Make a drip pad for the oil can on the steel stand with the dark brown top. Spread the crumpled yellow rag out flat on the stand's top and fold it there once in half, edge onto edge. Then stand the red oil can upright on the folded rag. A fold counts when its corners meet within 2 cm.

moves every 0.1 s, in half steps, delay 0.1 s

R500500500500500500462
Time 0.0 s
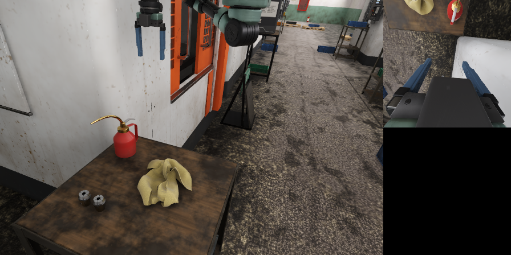C530 R465552461500600500407500536080e502501526

R501508490500510500500
R502518474500528500500
R505532456500548500500
R506546440500566498500e458510465
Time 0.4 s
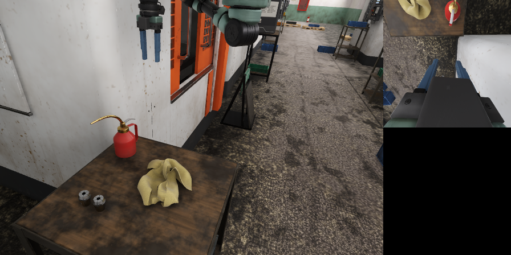C530 R466555457500600500413500550042e500501524

R506552432502576498500e451514457
R506556428502580500500e447522451
R506556428502582500500e451520447
R507556426500582500500e458508441
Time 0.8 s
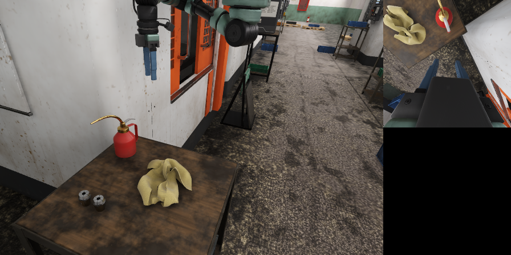C530 R467567442501600501455499589042e490503515

R507554426500584500500e462502437
R507554426502584500500e464504434
R506554428502582500500e466508430
R506554428502582500500e470510428
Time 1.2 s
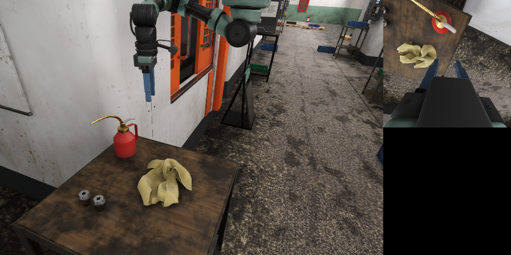C530 R469580426502600502516497599042e481505500

R506556428502582500500e474514428
R506556428502582502500e479520427
R504562432502574502500e480530429
R502572440502562500500e484538433
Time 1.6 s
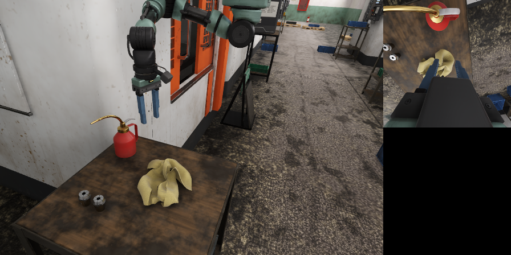C530 R471592410503600503570496571042e475508482

R499584450500542500500e488546441
R495592458e491554451
R494584470
R495566480
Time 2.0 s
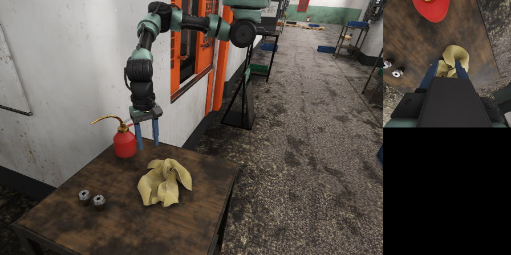C530 R470611399504600503586495551042e473519468

R497538488500500502500
R498514496
hold
hold
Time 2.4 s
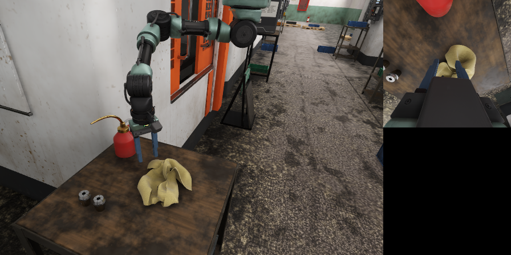C530 R470619397504600503586495551042e472525464

hold
hold
R500522500
R500544500
R500554500
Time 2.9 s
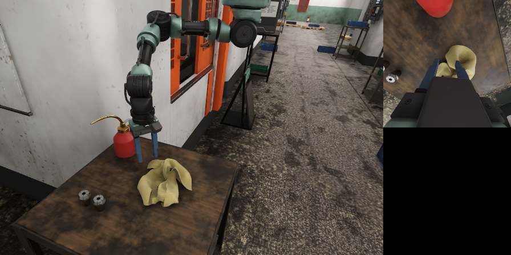C530 R470620397504600503586496551042e472526464

R498552500e502524492
R498540502
R500528500
R500514500
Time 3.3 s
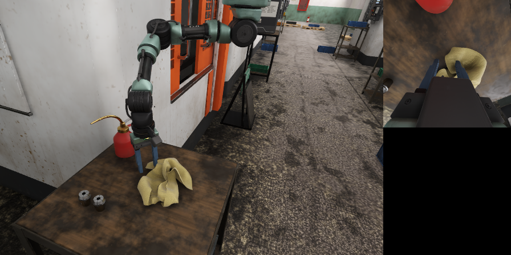C530 R469631397504600503586495551042e473532462

R500504500
hold
hold
R500502500500500500495
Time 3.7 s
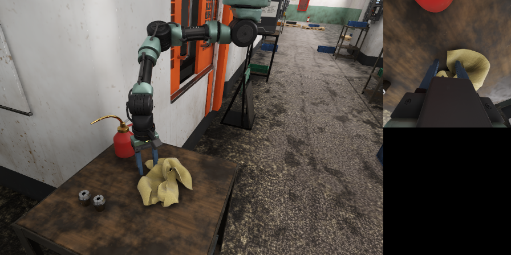C530 R470633397503600502586496551042e473533461

hold
R500502500500500498495
hold
R502502500500500500495
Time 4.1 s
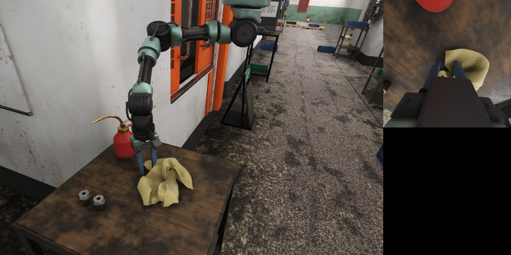C530 R469633397504600502586496551033e473534462

hold
R502502502500500500495
hold
R500502500502500500495
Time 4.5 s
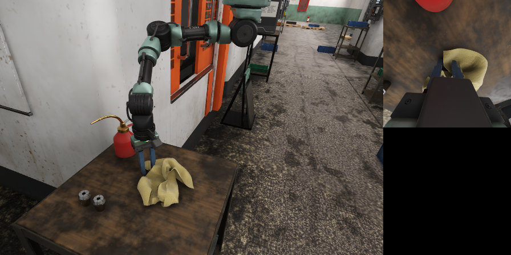C530 R469633397503600502586496551024e473534462

hold
R500502500500500500495
hold
R498502500500500500496
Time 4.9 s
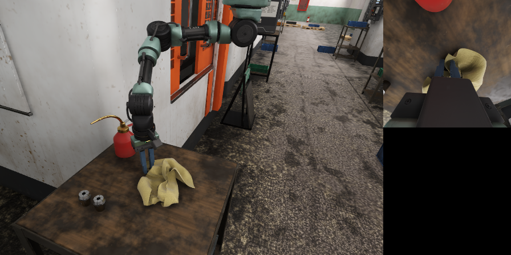C530 R470633397504600503586496551014e473534461

hold
R500502500500500500497
hold
R498502500500500500497
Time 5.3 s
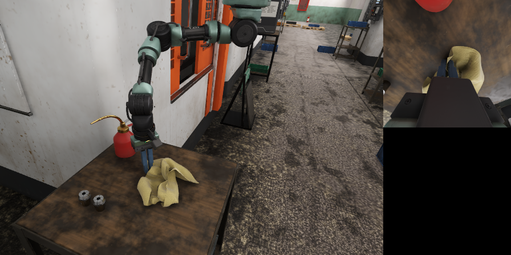C530 R470633397504600503586496551006e473534461

hold
R500502500
hold
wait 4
R504476496
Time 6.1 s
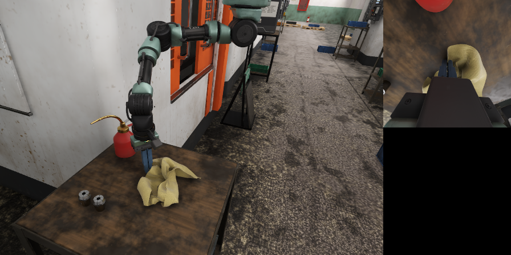C530 R470633397504600503586495551002e473534461

R509446491498500502500
R515416485498500504500
R519396483498500504500e502430504
R519388483
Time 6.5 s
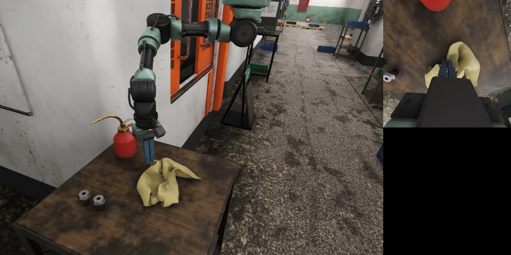C530 R472619395502600501586498551002e472527463

R517386483498500502500
R515386485498494502500
R513388489500490500500e512440503
R511386491502488500500e514440499
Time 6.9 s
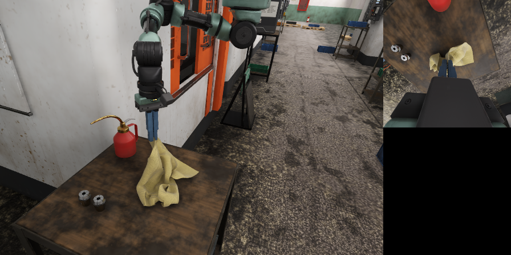C530 R476593391500600499584500554002e474513464

R509386491502486500500
R509386491500486500500e508474500
R511386491500486500500e508480497
R519390491500486498500e507486486
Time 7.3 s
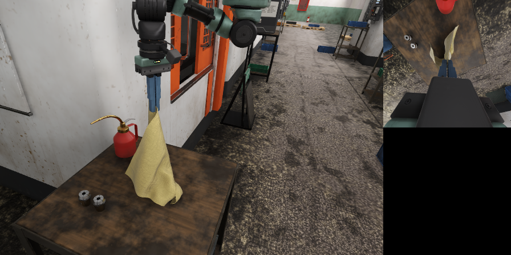C530 R478567389499600500578501562002e477502465

R531398488500482498500
R553424481500462500500
R575454479502440500500
R596480476502428500500
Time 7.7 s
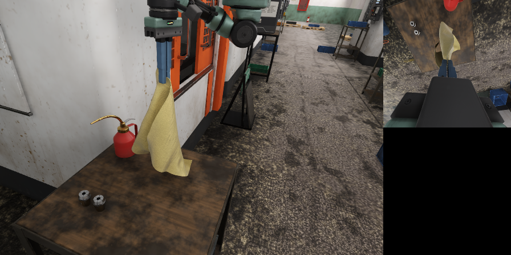C530 R487548386500600500561500579002e479498461

R606498473500426500500
R612504473500426500500
R614506473500426500500
R612506473500426498500
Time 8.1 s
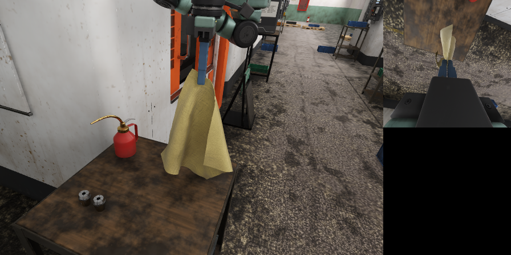C530 R511547381499600500508500600002e481499450

R612504473500426498500
R612506473500426500500e539506424
R612506473500426500500e547504425
R612506473500424498500e553508425
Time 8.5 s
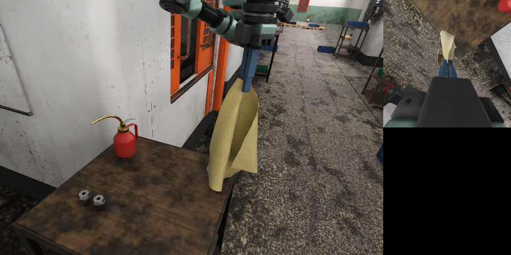C530 R536548375499600500453499588002e488501433

R610510475500424498500e557512429
R596520478500426498500e554518437
R579538481498430498500e545530447
R559570486498456500500e528538462
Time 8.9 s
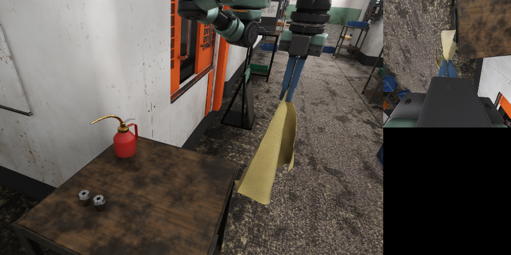C530 R559552370500600501412499548002e501503417

R539596492e514544475
R516610497e497552488
R500614500500500498500e488556495
R494614502e488566497
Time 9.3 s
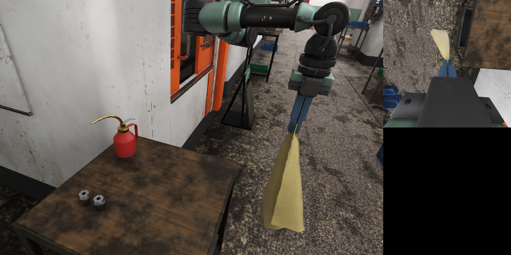C530 R566574368499600500407499536002e505513411

R492614503e488568501
R484608507
R469598512500500502500
R444574523502500504500
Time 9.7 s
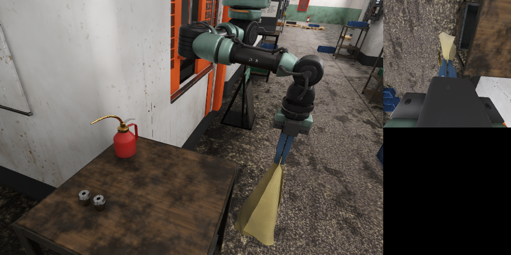C530 R563598370500600500407499536002e502528411

R424548531502500506500
R414534535501500508500e453504547
R412530537503500508500e455498549
R412530537503500508500e457498551
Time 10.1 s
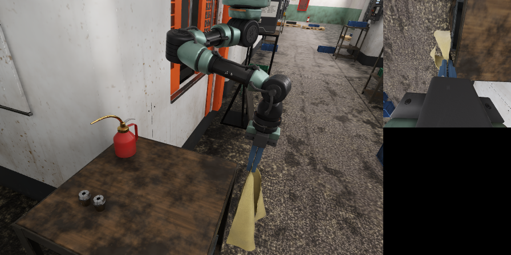C530 R546609376495600502407494536002e493533420

R412528535503500508500e461498552
R410526534503500508500e465494552
R410524536503500510500e469492550
R410520536505500510500e473492548
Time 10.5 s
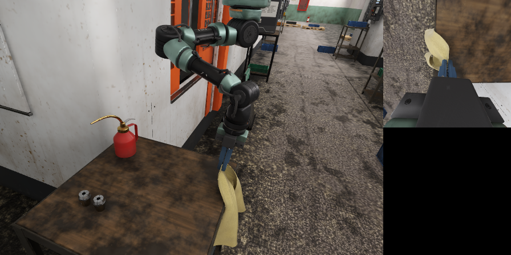C530 R526616384489599504407488536002e484532432

R410518536505500510500e475494551
R408516536505500512500e477486549
R407516538505500512500
R408516536503500510500
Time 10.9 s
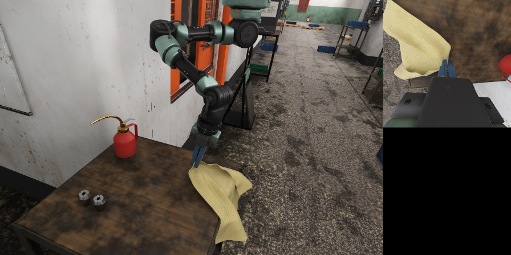C530 R506620392480598507409479535002e478530443

R412516535503500510500
R426514529503500510500e492488528
R447508521503500508500
R471504512
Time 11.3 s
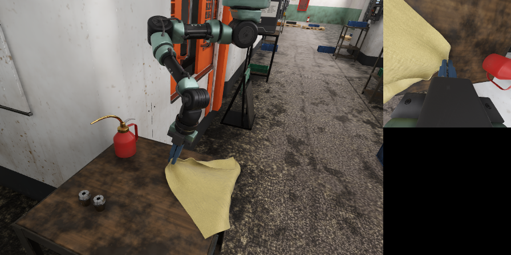C530 R488623399473596510410472534002e475529452

hold
hold
hold
hold
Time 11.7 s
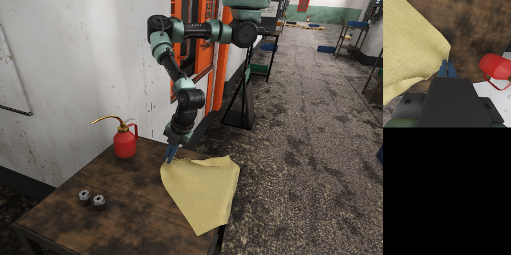C530 R485623400473596511411471534002e474528454

hold
hold
hold
hold
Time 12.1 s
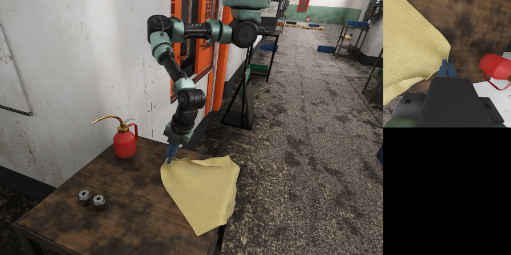C530 R486623400473596511411471534002e474528453

hold
hold
hold
hold
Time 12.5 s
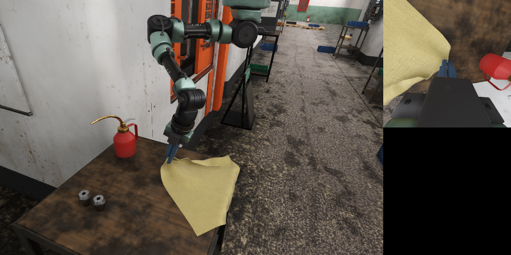C530 R486623400473596511411471534002e474528453

hold
hold
hold
hold
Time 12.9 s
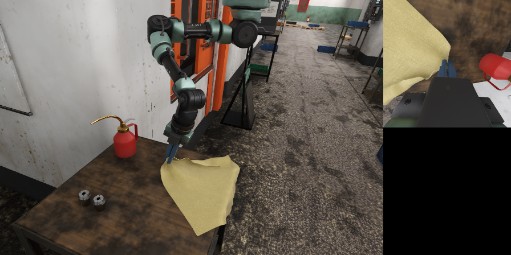C530 R486623400473596511411471534002e474528453

hold
hold
hold
hold
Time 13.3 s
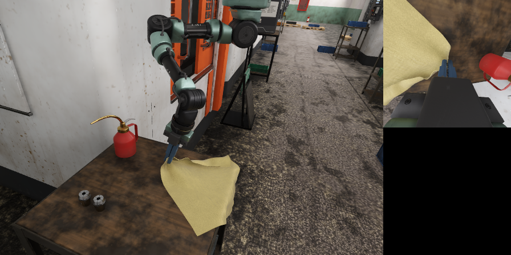C530 R486623400473596511411471534002e474528453

hold
hold
hold
hold
